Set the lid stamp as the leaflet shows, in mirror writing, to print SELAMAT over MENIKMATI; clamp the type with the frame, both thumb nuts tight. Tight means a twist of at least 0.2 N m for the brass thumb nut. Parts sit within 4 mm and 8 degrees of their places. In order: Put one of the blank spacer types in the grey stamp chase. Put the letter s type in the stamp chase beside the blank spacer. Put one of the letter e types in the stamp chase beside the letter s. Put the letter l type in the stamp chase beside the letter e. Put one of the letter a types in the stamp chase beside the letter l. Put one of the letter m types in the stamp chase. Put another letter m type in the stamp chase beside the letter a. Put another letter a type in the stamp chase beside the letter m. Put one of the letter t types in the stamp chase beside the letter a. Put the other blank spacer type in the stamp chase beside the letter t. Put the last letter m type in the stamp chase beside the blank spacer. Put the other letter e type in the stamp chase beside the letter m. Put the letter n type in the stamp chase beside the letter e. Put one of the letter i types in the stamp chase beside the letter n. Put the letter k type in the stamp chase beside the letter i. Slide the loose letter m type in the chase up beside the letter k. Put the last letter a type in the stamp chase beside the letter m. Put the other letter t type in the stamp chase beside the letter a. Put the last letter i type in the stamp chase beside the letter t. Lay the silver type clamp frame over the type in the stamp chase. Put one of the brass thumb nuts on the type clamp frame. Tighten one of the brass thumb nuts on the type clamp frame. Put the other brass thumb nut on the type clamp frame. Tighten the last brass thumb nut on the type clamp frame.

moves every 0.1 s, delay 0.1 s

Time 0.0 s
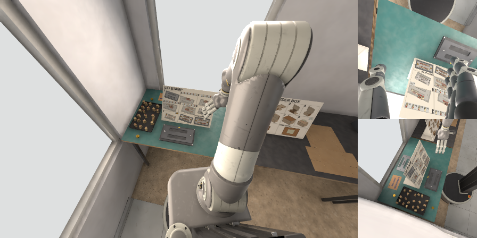C554 R560664379500600500401500489152t500408676i530590678m500590678r470590678e538531307 E494554

hold
B498500504
B494500513
B489500526
R499499499 B484499539
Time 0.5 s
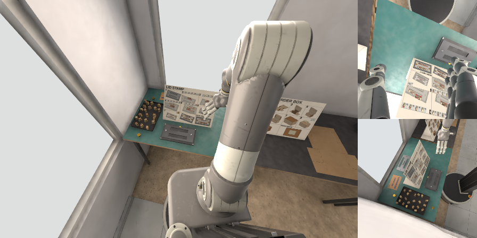C554 R560664378500600500401500489152t500408676i530590678m500590678r470590678e538531307 E494554

B479499550
B475499559
R499500499 B472498566
B469498572
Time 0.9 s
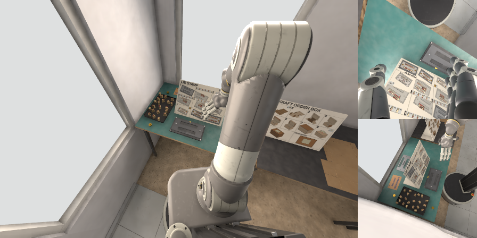C554 R560664379500600500401500489152t500408676i530590678m500590678r470590678e538531307 E494554

B468498572
B469498573
B470498572
B471498567
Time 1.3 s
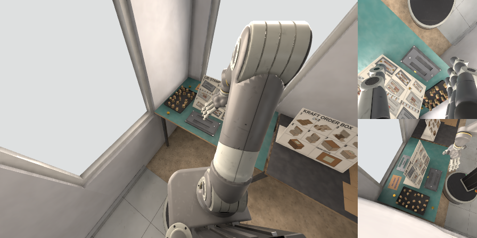C554 R560664379500600500401500489152t500408676i530590678m500590678r470590678e539531308 E494554

B474498560
B478499551
R501500501 B483499539
B488499528
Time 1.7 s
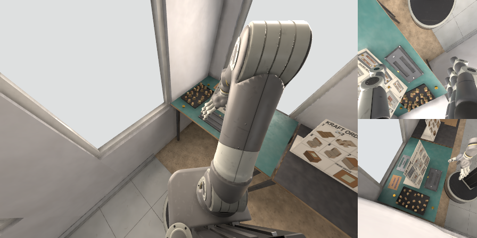C554 R560664379500600500401500489152t500408676i530590678m500590678r470590678e538531308 E494554

R501500501 B493499516
R502500500 B500500505
B509500501
B519500500
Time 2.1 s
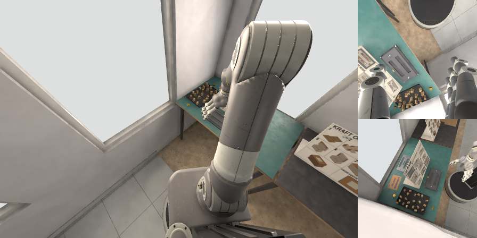C554 R560664379500600500401500489152t500408676i530590678m500590678r470590678e538531307 E494554

B529500501
B539500502
B548500503
B554500502
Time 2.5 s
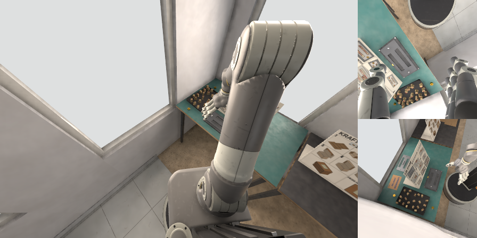C554 R560664379500600500401500489152t500408676i530590678m500590678r470590678e538531307 E494554

B559500502
B563500502
B566500501
B567500501
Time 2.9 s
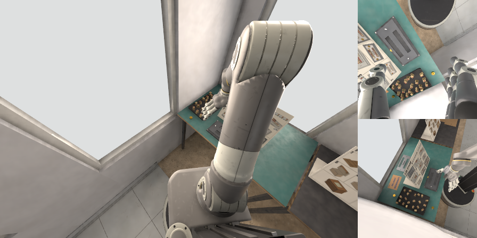C554 R560664379500600500401500489152t500408676i530590678m500590678r470590678e538531303 E494554

B565500501
B561500501
B556500501
B550500501
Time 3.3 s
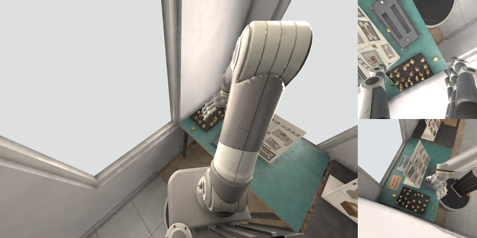C554 R560664379500600500401500489152t500408676i530590678m500590678r470590678e538531307 E494554

B542500501
B533500500
B523500500
B513500500
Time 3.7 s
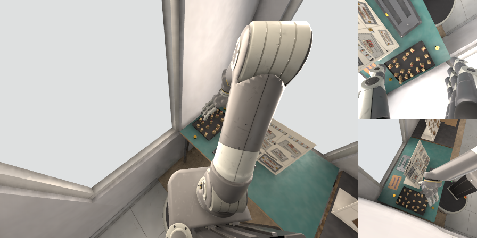C554 R560664378500600500401500489152t500408676i530590678m500590678r470590678e538531306 E494554

hold
hold
hold
hold
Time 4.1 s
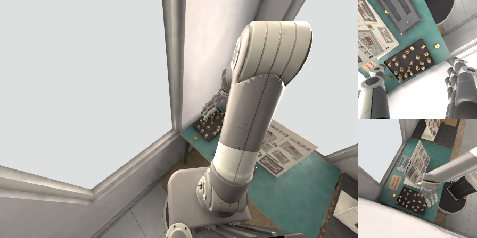C554 R560664379500600500401500489152t500408676i530590678m500590678r470590678e538531307 E494554

hold
hold
E499500
E484500
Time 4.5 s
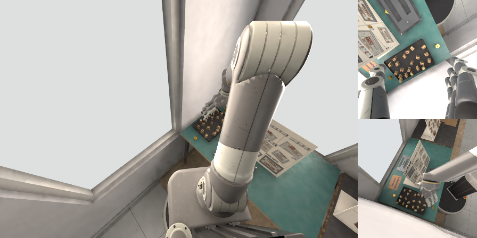C554 R560664379500600500401500489152t500408676i530590678m500590678r470590678e538531307 E494554

E456500
E423500
E398500
E390500
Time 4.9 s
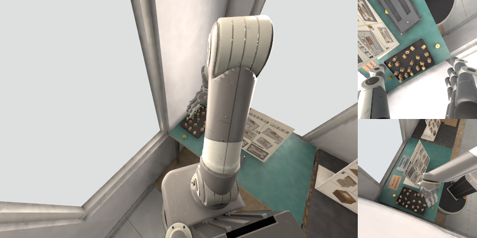C554 R518664390500600500407500463152t500408676i530590678m500590678r470590678e516531315 E479554

E402500
E431500
hold
hold
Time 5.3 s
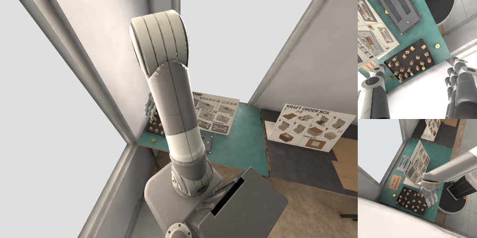C554 R462664387500600500425500433152t500408676i530590678m500590678r470590678e485531315 E459554

hold
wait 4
Ri500503499r500503499
Ri500513494r500513494
Ri500520490r500520490
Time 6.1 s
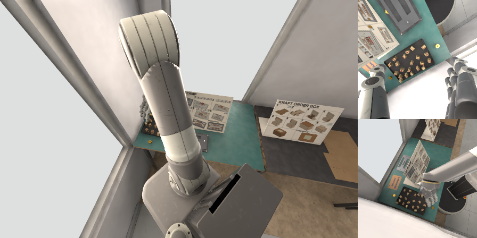C554 R459664386500600500427500432152t500408676i530592678m500590678r470592678e484531315 E458554

Ri500528483r500528483
Ri500522485r500522485
Ri500512491r500512491
Ri500506495r500506495
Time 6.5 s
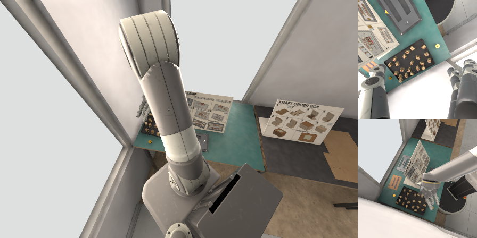C554 R459664386500600500427500432152t500407676i530620661m500590678r470620661e484531315 E458554

Ri500503497r500503497
hold
Ri500503498r500503498
Ri500504496r500504496
Ri500503497r500503497e501503498
R500499500
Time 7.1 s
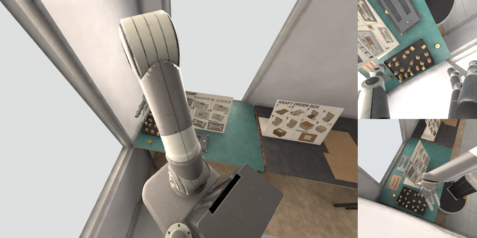C554 R459664386500600500427500432152t500407676i530624657m500590678r470624657e484531315 E458554

Re503506495
Re503507494
Re504509494
Re504509494
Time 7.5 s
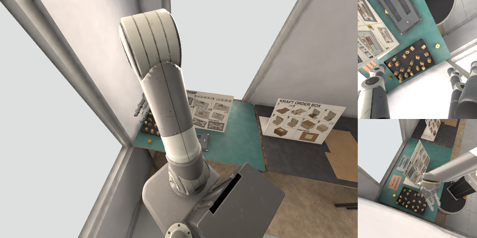C554 R459660386500600500427500432152t500407676i530625656m500590678r470625656e486530312 E458554

Re504510494
Re504511493
Re505513492
Re505514492
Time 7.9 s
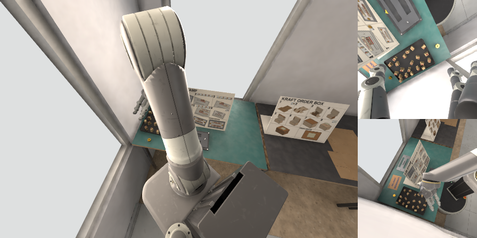C554 R459654386500600500427500432152t500407676i530625656m500590678r470625656e488529309 E458554

Re505515492
Re505516492
Re505517492
Re505517492
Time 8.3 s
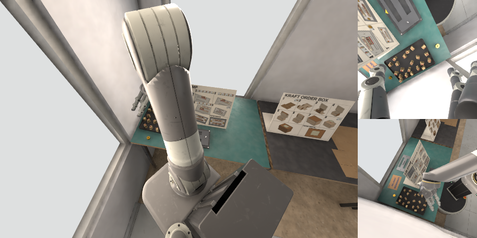C554 R459644386500600500427500432152t500407676i530625656m500590678r470625656e490526305 E458554

Re505517493
Re505517493
Re504517493
Re504518494
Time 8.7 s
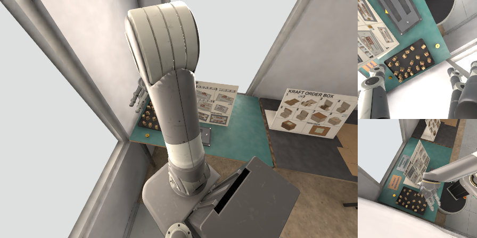C554 R459636386500600500427500432152t500407676i530625656m500590678r470625656e492526302 E458554

Re504518494
Re504518494
Re503518495
Re503518495
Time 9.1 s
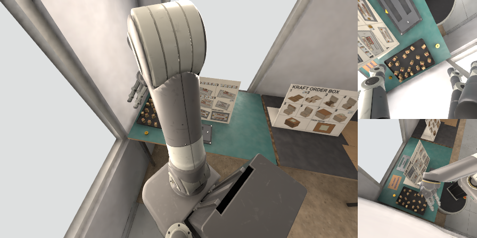C554 R459627386500600500427500432152t500407676i530625656m500590678r470625656e494525300 E458554

Re503518496
Re503518496
Re503519496
Re502520497
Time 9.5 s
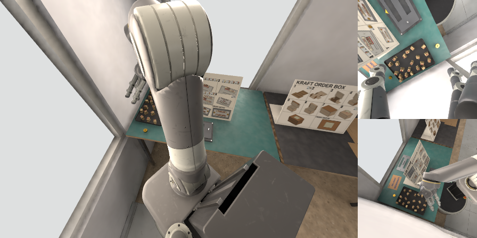C554 R459618386500600500427500432152t500407676i530625656m500590678r470625656e496524297 E458554

Re502520497
Re502520497
Re502519498
Re501515499
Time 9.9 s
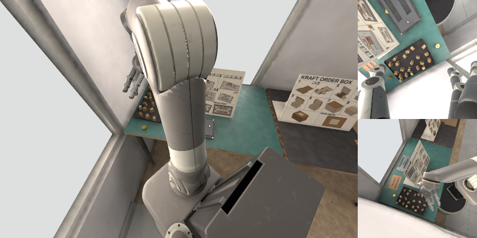C554 R459609386500600500427500432152t500407676i530625656m500590678r470625656e497524296 E458554

R500501500e500512499
R500501500e500511499
Re500509500
Re500507500
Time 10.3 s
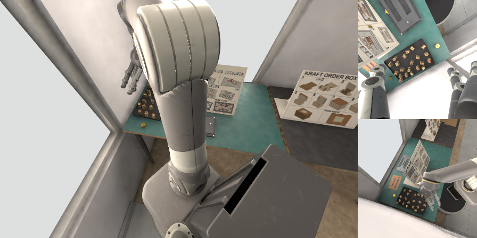C554 R459604386500600500427500432152t500407676i530625656m500590678r470625656e497523295 E458554

hold
R500501500e500505500
hold
hold
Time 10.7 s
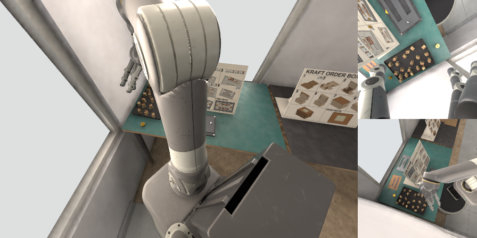C554 R459602386500600500427500432152t500407676i530625656m500590678r470625656e497523295 E458554

hold
hold
R499501502500504500500t500503500m500497500
R499500504500510500500t500512500m500489500
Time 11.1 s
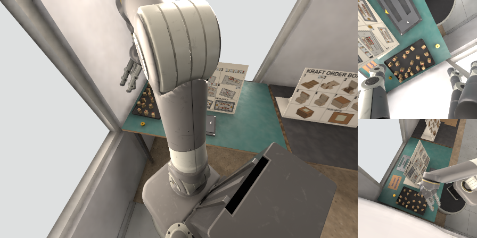C554 R459602387500600500425500434152t500408676i530625656m500589678r470625656e497523296 E458554

R499500508500518500500m500488500
R498500511500527500500t500510499m500489499
R497501515500536500500t500508499m500490499
R497503517500541500500t500507500m500489500
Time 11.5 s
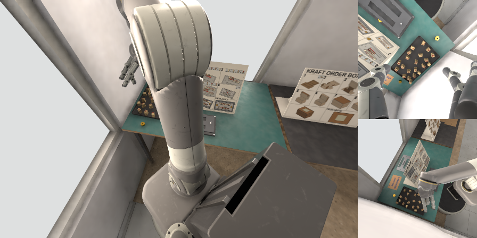C554 R458602391500600500405500469129t500421676i530625656m500574678r470625656e494524300 E458554

R497511516500538500500t500507500m500488500
R497520513500532500500t500507500m500488500
R498528509501523500500t500507500m500488500
R500533506501514500500t500508500m500495500
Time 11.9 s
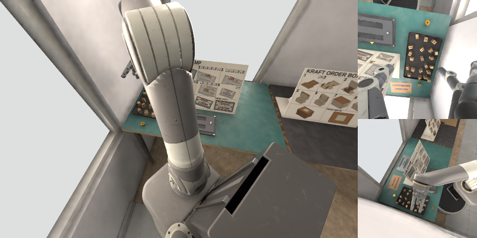C554 R457610397501600500402501518107t500429676i530625656m500560678r470625656e489526305 E458554

R500535502501506501500t500508499m500496500
R500532501t500509499m500498500
R500524499t500506500m500499500
R500516499t500500501i500498502m500493500r500498502
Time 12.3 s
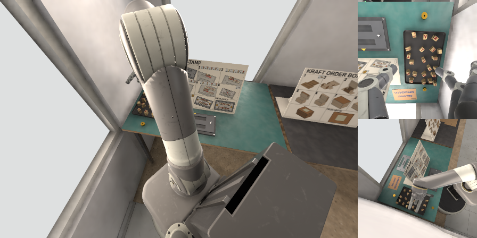C554 R457623398500600500403500524095t500438676i530625656m500556678r470625656e488527308 E458554

R500508500500500500500t500501500i500500501m500499500r500500501
Rt500504500
R501500500t500502500m500499500
Rt500505500i500498502m500493500r500498502
